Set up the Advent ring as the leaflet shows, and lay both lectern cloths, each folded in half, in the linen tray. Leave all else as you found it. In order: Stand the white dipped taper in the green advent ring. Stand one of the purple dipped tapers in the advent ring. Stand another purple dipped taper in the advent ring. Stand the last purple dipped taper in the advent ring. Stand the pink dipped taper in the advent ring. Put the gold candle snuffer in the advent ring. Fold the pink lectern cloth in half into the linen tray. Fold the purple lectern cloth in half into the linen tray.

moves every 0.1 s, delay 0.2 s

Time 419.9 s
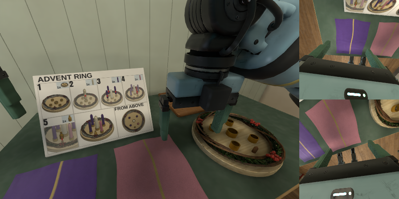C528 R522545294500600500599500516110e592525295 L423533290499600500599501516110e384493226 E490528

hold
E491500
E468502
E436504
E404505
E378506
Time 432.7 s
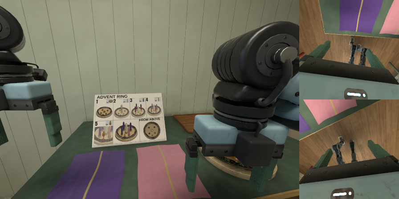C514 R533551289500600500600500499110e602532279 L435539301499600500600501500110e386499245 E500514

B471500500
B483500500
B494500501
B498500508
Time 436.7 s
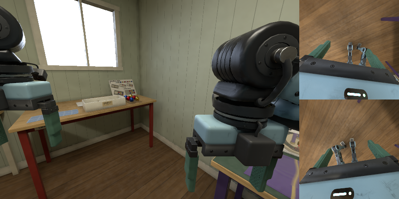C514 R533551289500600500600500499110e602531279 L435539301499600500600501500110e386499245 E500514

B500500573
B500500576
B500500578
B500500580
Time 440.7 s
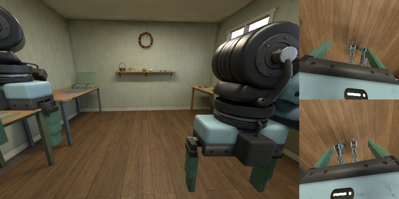C514 R533551289500600500600500499110e602531279 L435539301499600500600501500110e386499245 E500514

B500500510
B500500506
hold
hold
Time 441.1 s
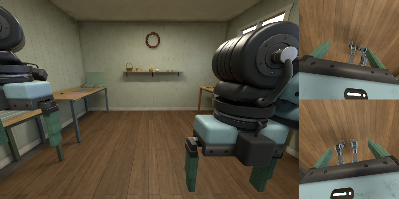C514 R533551289500600500600500499110e602531279 L435539301499600500600501500110e386499245 E500514

hold
B500500498
B500500491
B500500481
B500500471
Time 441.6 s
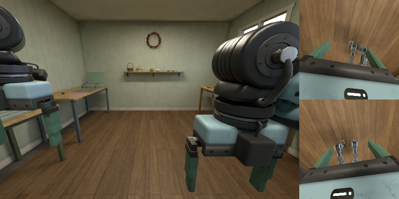C514 R533551289500600500600500499110e602531279 L435539301499600500600501500110e386499245 E500514

B500500462
B500500453
B500500446
B500500440
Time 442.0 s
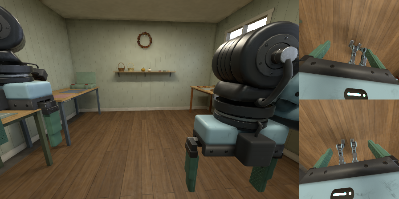C514 R533551289500600500600500499110e602531279 L435539301499600500600501500110e386499245 E500514

B500500434
B500500428
B500500425
B500500422
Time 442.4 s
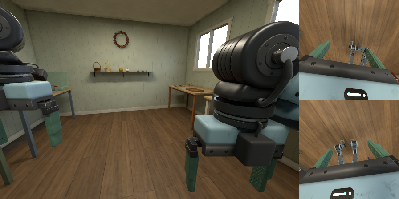C514 R533551289500600500600500499110e602531279 L435539301499600500600501500110e386499245 E500514

B500500421
B500500421
B500500422
B500500425
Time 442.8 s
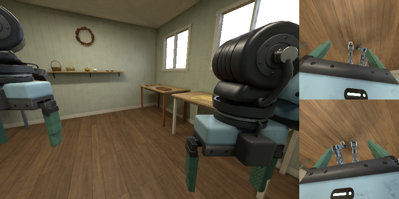C514 R533551289500600500600500499110e602531279 L435539301499600500600501500110e386499245 E500514

B500500427
B500500431
B500500437
B500500444
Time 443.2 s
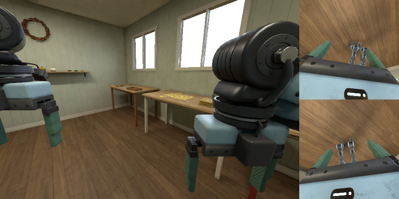C514 R533551289500600500600500499110e602531279 L435539301499600500600501500110e386499245 E500514

B500500452
B500500460
B500500468
B500500477
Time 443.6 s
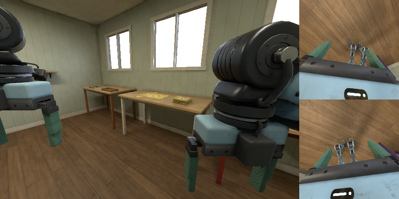C514 R533551289500600500600500499110e602531279 L435539301499600500600501500110e386499245 E500514

B500500486
hold
hold
B500500500
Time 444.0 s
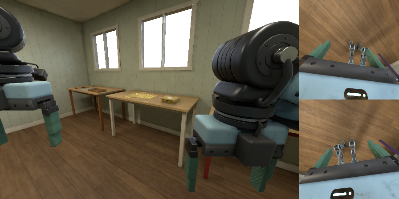C514 R533551289500600500600500499110e602531279 L435539301499600500600501500110e386499245 E500514

B500500498
B500500494
B500500489
B500500484
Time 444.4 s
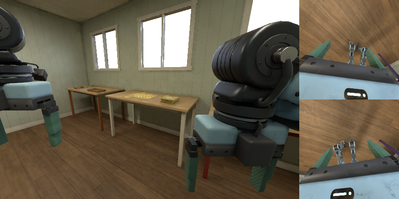C514 R533551289500600500600500499110e602531279 L435539301499600500600501500110e386499245 E500514

B500500478
B500500473
B500500469
B500500465
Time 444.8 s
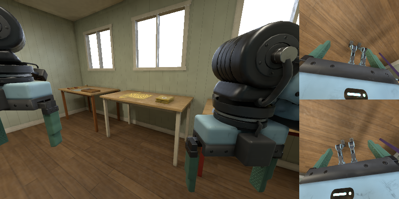C514 R533551289500600500600500499110e602531279 L435539301499600500600501500110e386499245 E500514

B500500460
B500500455
B500500451
B500500447
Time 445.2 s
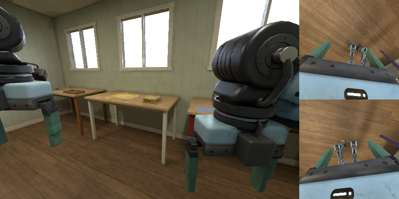C514 R533551289500600500600500499110e602531279 L435539301499600500600501500110e386499245 E500514

B500500443
B500500439
B500500436
B500500433
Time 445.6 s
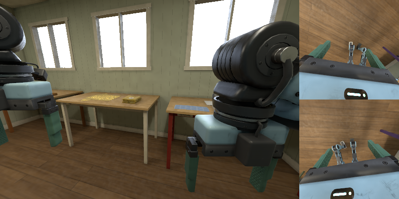C514 R533551289500600500600500499110e602531279 L435539301499600500600501500110e386499245 E500514

B500500430
B500500426
B500500424
B500500422
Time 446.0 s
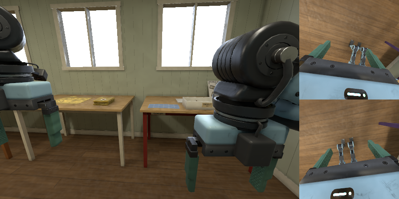C514 R533551289500600500600500499110e602531279 L435539301499600500600501500110e386499245 E500514

B500500420
B500500418
B500500417
B500500416
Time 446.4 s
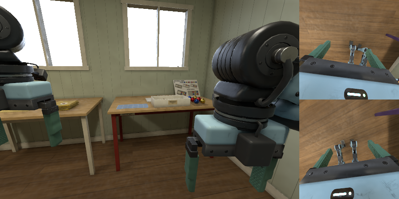C514 R533551289500600500600500499110e602531279 L435539301499600500600501500110e386499245 E500514

B500500416
B500500415
B500500415
B500500415
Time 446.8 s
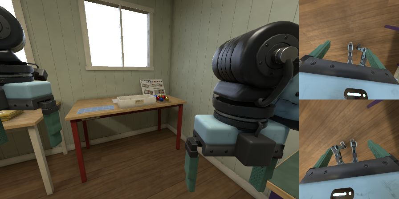C514 R533551289500600500600500499110e602531279 L435539301499600500600501500110e386499245 E500514

B500500417
B500500418
B500500419
B500500420
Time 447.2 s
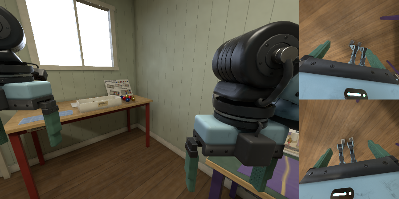C514 R533551289500600500600500499110e602531279 L435539301499600500600501500110e386499245 E500514

B500500421
B500500424
B500500426
B500500429
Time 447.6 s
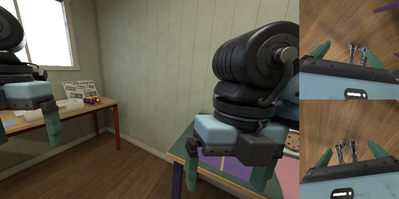C514 R533551289500600500600500499110e602531279 L435539301499600500600501500110e386499245 E500514

B500500433
B500500435
B500500438
B500500442
